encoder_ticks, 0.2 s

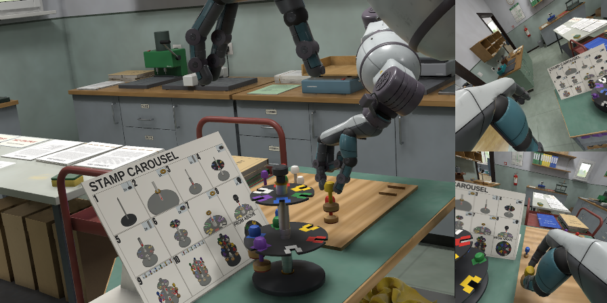R joints 108 28 -108 131 36 -93 144, 561 47 147, 17 31 -94, 88 -48 0, 9, tips 21 37 153, 23 78 154, 9 56 79. L joints 33 74 34 111 79 -103 11, 511 605 489, -1 0 -100, -100 0 1, 119, tips 21 14 152, 30 -130 154, 6 -130 154. Torso joints 497. Base. Camera 241 1377 590, 38 -89 -25, -93 -37 -10
3276,2366,820,3539,2461,993,3692,9,21,37,153,23,78,154,9,56,79,2418,2891,2435,3305,2948,880,2177,119,21,14,152,30,-130,154,6,-130,154,497,0,0,2048

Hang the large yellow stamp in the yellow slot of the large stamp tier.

3240,2264,831,3493,2471,930,3745,0,22,44,151,24,71,153,9,56,78,2417,2888,2435,3307,2946,881,2177,119,21,13,152,30,-130,154,6,-130,154,499,0,0,2048
